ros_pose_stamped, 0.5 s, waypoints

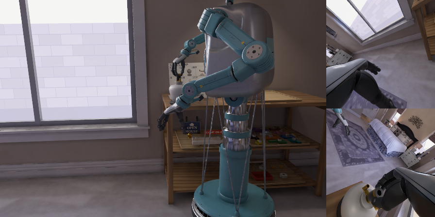R 463 -188 944, -1 -1 -100, 49 87 -1, 21, tips 16 27 124, 24 63 125, 6 63 125. L 179 374 748, 0 0 -100, -100 0 0, 96, tips 15 12 123, 21 -106 124, 4 -106 125. Base. Camera -386 1330 1097, 53 -82 -22, -84 -54 -2
right_pose: {position: {x: 0.4626, y: -0.1877, z: 0.9438}, orientation: {x: -0.252, y: -0.968, z: 0.005, w: 0.002}}
right_gripper: {position: 0.0214}
right_thumb: {thumb_x: 0.0158, thumb_y: 0.0266, thumb_z: 0.1240}
right_index: {index_x: 0.0241, index_y: 0.0628, index_z: 0.1252}
right_middle: {middle_x: 0.0063, middle_y: 0.0632, middle_z: 0.1251}
left_pose: {position: {x: 0.1792, y: 0.3741, z: 0.7476}, orientation: {x: 0.707, y: -0.707, z: 0.000, w: 0.000}}
left_gripper: {position: 0.0960}
left_thumb: {thumb_x: 0.0151, thumb_y: 0.0120, thumb_z: 0.1231}
left_index: {index_x: 0.0212, index_y: -0.1057, index_z: 0.1242}
left_middle: {middle_x: 0.0041, middle_y: -0.1062, middle_z: 0.1253}
base: {forward: 0.0000, left: 0.0000, turn_left: 0.000}

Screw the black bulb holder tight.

right_pose: {position: {x: 0.4638, y: -0.1891, z: 0.9427}, orientation: {x: -0.556, y: -0.831, z: 0.003, w: 0.002}}
right_gripper: {position: 0.0063}
right_thumb: {thumb_x: 0.0162, thumb_y: 0.0388, thumb_z: 0.1209}
right_index: {index_x: 0.0225, index_y: 0.0559, index_z: 0.1233}
right_middle: {middle_x: 0.0060, middle_y: 0.0552, middle_z: 0.1218}
left_pose: {position: {x: 0.1795, y: 0.3738, z: 0.7476}, orientation: {x: 0.707, y: -0.707, z: 0.000, w: 0.000}}
base: {forward: 0.0000, left: -0.0001, turn_left: 0.000}
